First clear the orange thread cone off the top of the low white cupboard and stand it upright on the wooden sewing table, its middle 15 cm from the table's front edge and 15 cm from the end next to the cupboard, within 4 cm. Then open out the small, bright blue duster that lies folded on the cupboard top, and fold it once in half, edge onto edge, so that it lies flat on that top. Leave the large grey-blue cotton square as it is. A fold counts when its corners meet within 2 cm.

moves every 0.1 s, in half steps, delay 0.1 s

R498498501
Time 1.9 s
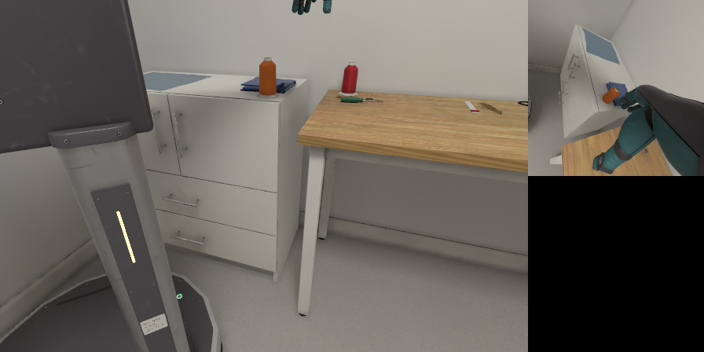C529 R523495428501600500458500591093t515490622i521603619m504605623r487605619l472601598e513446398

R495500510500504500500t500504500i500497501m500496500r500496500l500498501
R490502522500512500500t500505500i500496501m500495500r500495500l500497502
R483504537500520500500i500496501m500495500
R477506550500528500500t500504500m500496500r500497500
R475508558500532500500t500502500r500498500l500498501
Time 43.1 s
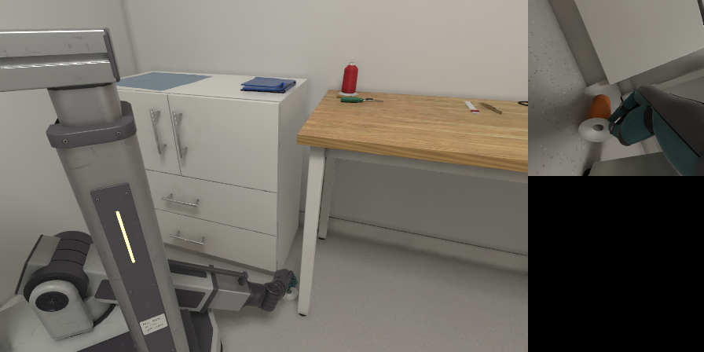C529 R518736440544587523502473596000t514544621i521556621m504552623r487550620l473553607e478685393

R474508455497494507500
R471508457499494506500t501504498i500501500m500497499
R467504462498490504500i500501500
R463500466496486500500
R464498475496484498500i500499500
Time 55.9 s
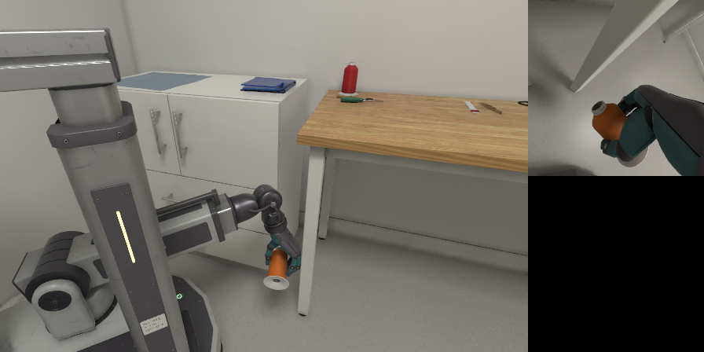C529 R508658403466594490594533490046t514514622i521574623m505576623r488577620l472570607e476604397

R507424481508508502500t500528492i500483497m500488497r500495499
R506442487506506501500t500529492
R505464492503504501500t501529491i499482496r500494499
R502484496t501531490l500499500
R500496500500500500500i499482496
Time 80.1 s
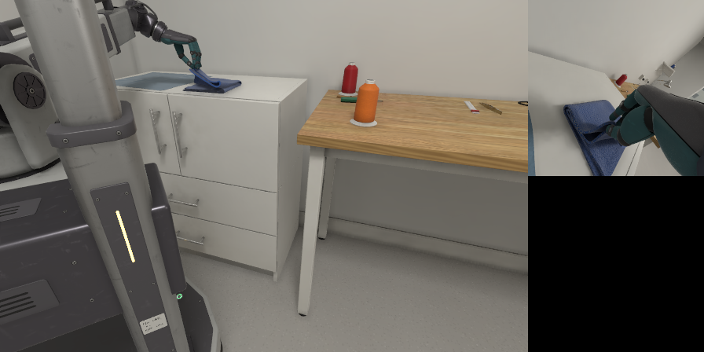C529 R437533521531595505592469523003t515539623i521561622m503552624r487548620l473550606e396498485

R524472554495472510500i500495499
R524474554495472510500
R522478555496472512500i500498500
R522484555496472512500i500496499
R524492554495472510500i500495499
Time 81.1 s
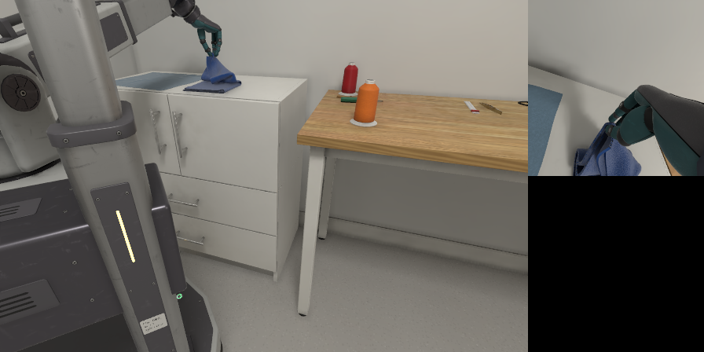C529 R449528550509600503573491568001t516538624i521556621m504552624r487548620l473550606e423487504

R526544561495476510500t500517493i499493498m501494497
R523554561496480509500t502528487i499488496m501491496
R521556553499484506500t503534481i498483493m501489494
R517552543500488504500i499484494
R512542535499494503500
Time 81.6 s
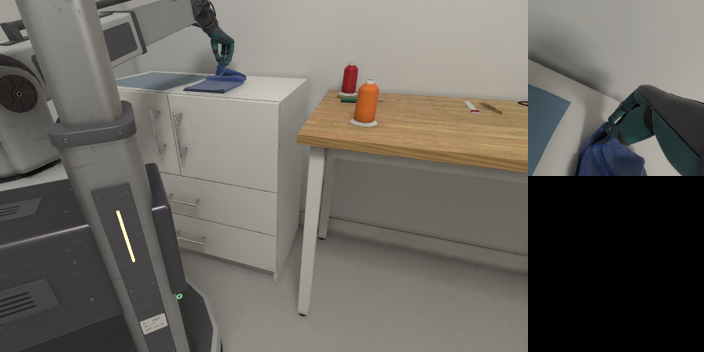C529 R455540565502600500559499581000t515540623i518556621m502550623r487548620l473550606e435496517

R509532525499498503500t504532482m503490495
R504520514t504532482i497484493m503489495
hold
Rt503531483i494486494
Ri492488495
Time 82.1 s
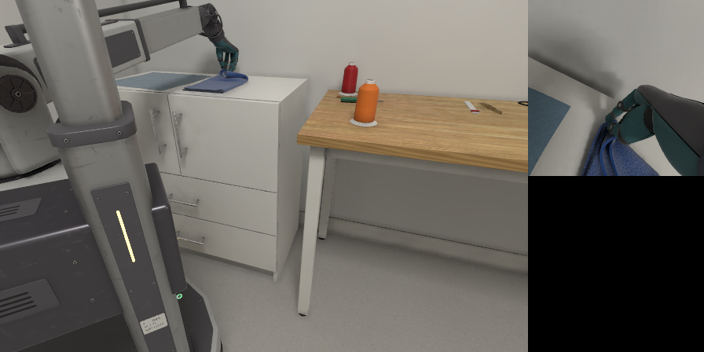C529 R457546569500600500558501582000t517544622i528552620m502550624r487548620l473550606e437500521

hold
R498498501t503522488i494491496m503493496r499504501l498504501
Rt501499497i499503500m501508500r499514502l498513502
R498496501t500477500i499518502m502523499r499523501l499522502
Rt499472501m501522499r501525499l501522501
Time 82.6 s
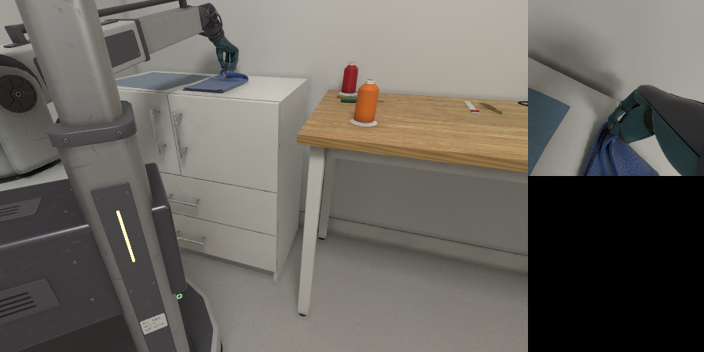C529 R457546569500600500558500582000t516544621i523558622m502555624r486556621l471558607e437499521

R500496500t499472501i498520501m502518499r501520499l501515499
R500494500t500487500i499510500m501510499r501509498l501510499
R498480501i500505500m500505500
R497460499m500502500
R494444490501506497500t500501500i500499500
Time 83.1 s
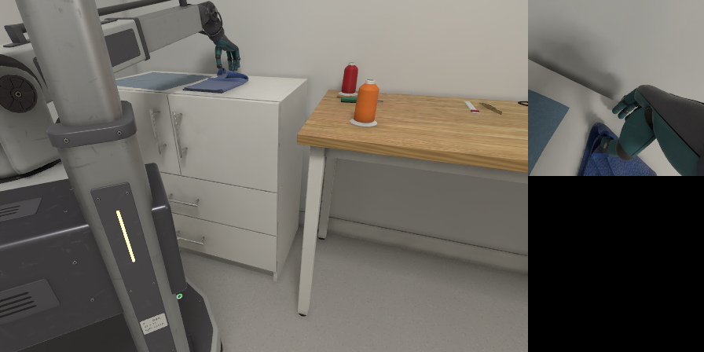C529 R457543569500600500558500582047t515516622i521579623m504578623r487578619l472580607e437495521

R491436477501516497500
R485450464502524499500
R482470455502532499500
R480486452501536497500
R480488449500536496500
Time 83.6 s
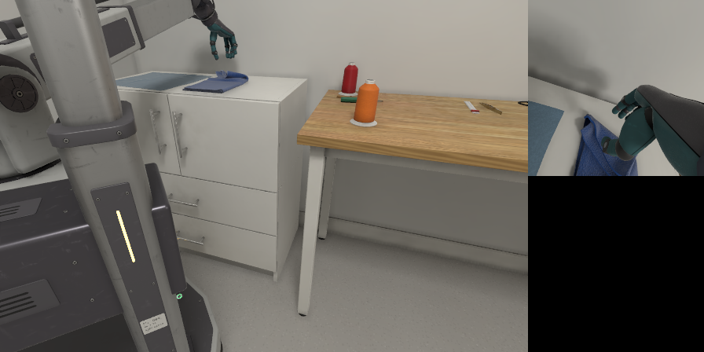C529 R454531561501600501573498568046t515517622i521578623m504578623r487578619l472580607e428487514

R479490447500536496500
R477492448501536497500
R478494445501536497500
R477498444499536498500
R477502439499536498500
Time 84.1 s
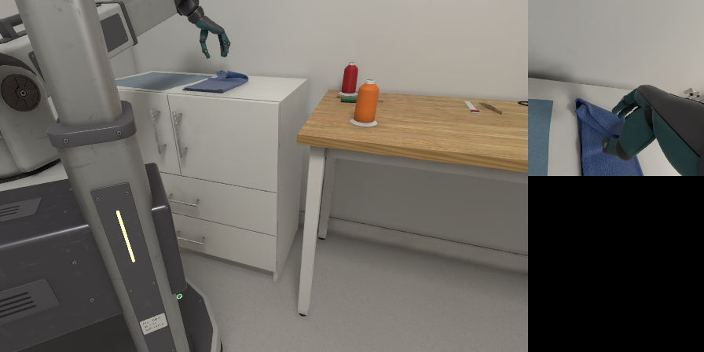C529 R449528548504600503590495544046t515517622i521578623m504578623r487578619l472580607e419486507

R476506435499536498500
R474510431498536497500
R471512431496536498500
R472514428497536499500
R472516428497536499500
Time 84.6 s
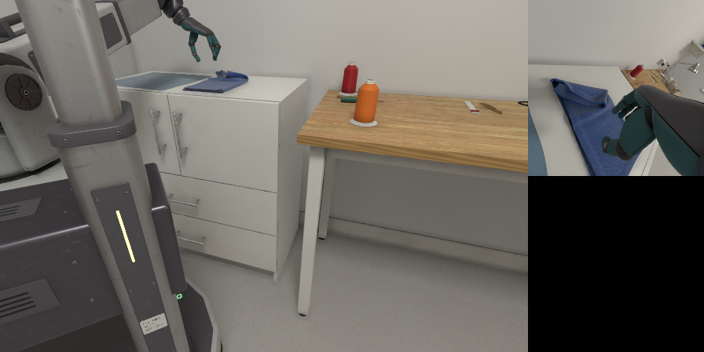C529 R442530528506600501599494509046t515517622i521578623m504578623r487578619l472580607e408489496

R473518430497534499500
R476516435497532499500
R481514446497528499500
R484510463497520499500
R490506480498510501500
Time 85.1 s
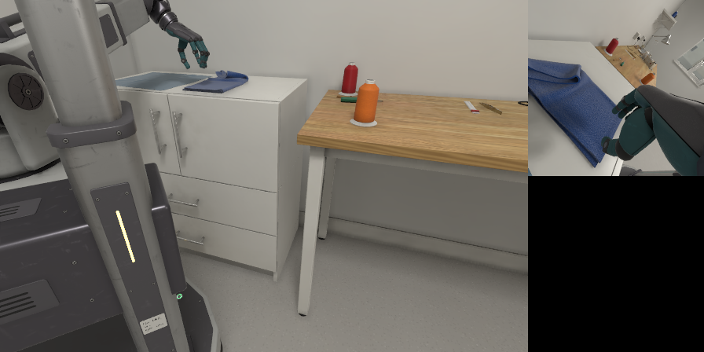C529 R437534512507600499598493482046t515517622i521578623m504578623r487578619l472580607e403492489

hold
hold
R504500507499492498500
R510498513499484498500
R516496518500476500500
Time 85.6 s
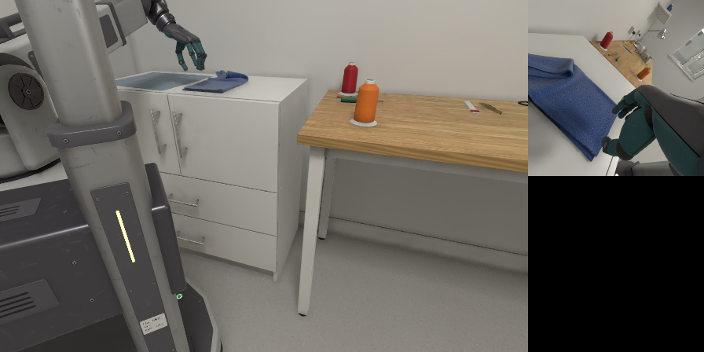C529 R437534510507600499598493481046t515517622i521578623m504578623r487578619l472580607e403493488

R520494525500470500500
R523492526502466499500
R523492526501464497500
R523492526501464497500
R522492529502464499500
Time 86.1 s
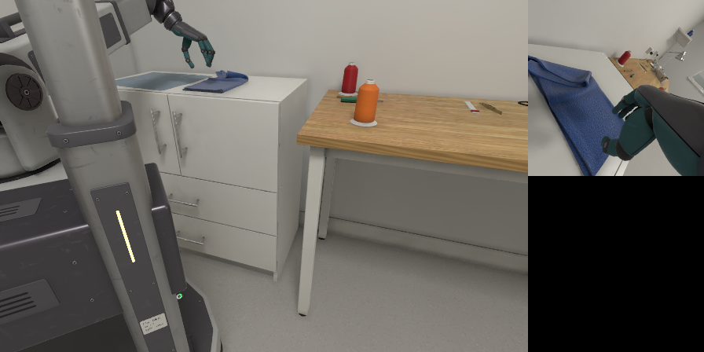C529 R442533515508600500599492507046t515517622i521578623m504578623r487578619l472580607e407491486

R524492528503464498500
R523492526503462498500
R523492526502462499500
R525492525502464499500
R523494526502464499500
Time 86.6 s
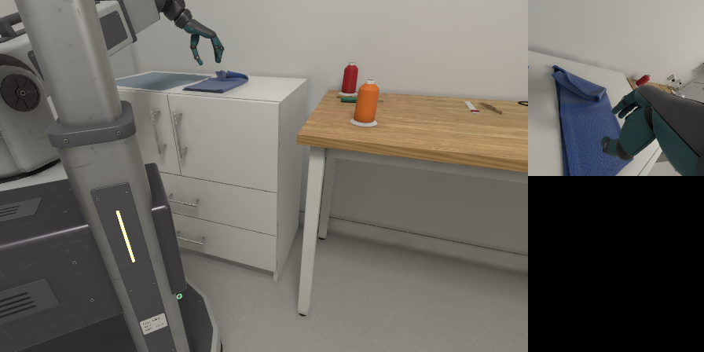C529 R449530523509600504590491543046t515517622i521578623m504578623r487578619l472580607e417490482

R523498526503464498500
R522502524503464498500
R523504521503464498500
R521506520504464500500
R521508520504464500500
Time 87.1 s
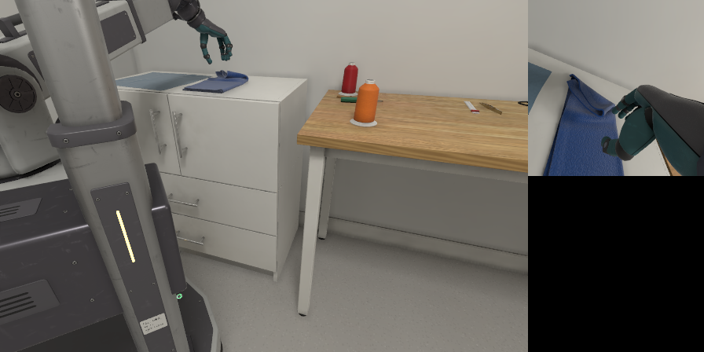C529 R455530529508599508571488570046t515517622i521578623m504578623r487578619l472580607e428491480

R521510520503464498500
R521510520503464498500
R521508520504464500500
R521508520504464500500
R520508518506466499500
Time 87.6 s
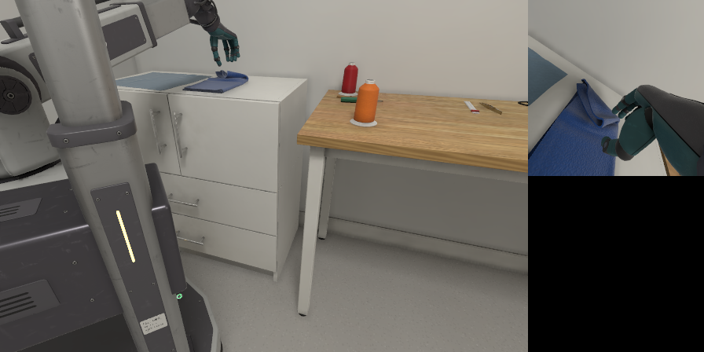C529 R461533535506599513544485589046t515517622i521578623m504578623r487578619l472580607e441493480

R519506516504468500500
R514504515503476498500
R509504511502484499500
hold
hold
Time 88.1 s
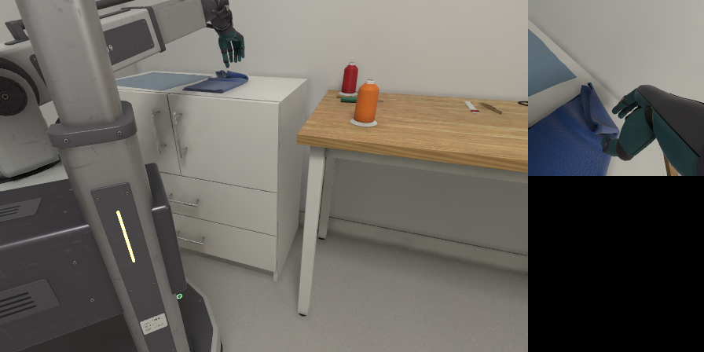C529 R465534538504599517523483596046t515517622i521578623m504578623r487578619l472580607e449495481

hold
R497516502500500500500
R494532506
R494536506
R495532503
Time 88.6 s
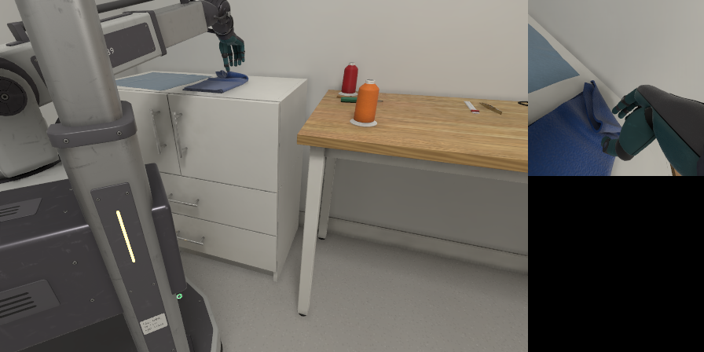C529 R465540539504598517522483596046t515517622i521578623m504578623r487578619l472580607e449499481

R497526502
R497520502
hold
R498504501
hold
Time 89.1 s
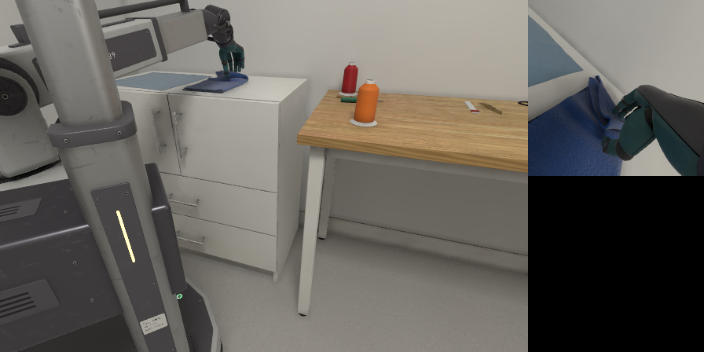C529 R464544539504598517522483596046t515517622i521578623m504578623r487578619l472580607e449503481

hold
R499500503t500501500i500498500m500498500r500499500l500498500
R499500506t500505500i500495500m500495500r500495500l500495501
R499500506i500495500l500496501
R499500506i500494500m500495500r500496500l500497501
R500500504t500504500i500494500m500495500r500496500l500496500
R500500504i500493500m500495500r500496500l500495500
